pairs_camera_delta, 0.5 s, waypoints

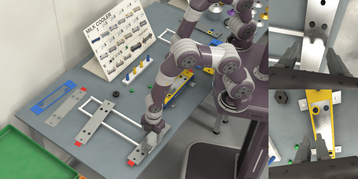R 190 -72 1917, -5 64 77, 79 49 -36, 18. L 79 206 1732, 0 68 73, 79 45 -41, 68. Base. Camera 1445, 0 -68 -73

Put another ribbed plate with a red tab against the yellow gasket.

R: position x=+0 y=-1 z=-1 rotation rx=-2.8 ry=+2.1 rz=-1.9 | L: position x=+0 y=+1 z=+1 | base forward=+0 left=+0 turn_left=+0.0
